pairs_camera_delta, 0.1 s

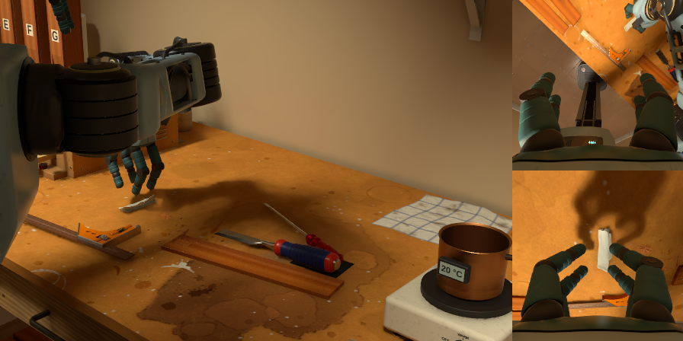R -234 22 1527, -2 94 35, 76 24 -61, 31, tips 18 -23 131, 19 24 131, -19 24 132, -19 -23 131. L -372 -237 1276, -1 93 35, 100 -1 5, 112, tips 19 66 131, 19 -66 131, -19 -66 131, -19 66 131. Camera 1496, 1 -93 -36

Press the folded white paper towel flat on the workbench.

R: position x=+0 y=+13 z=+19 rotation rx=+0.2 ry=-2.3 rz=-1.4 grip=-1 index index_x=+0 index_y=+0 index_z=+0 middle middle_x=+0 middle_y=+0 middle_z=+0 ring ring_x=+0 ring_y=+0 ring_z=+0 | L: position x=+0 y=+0 z=+0 rotation rx=+0.0 ry=+0.0 rz=-0.1
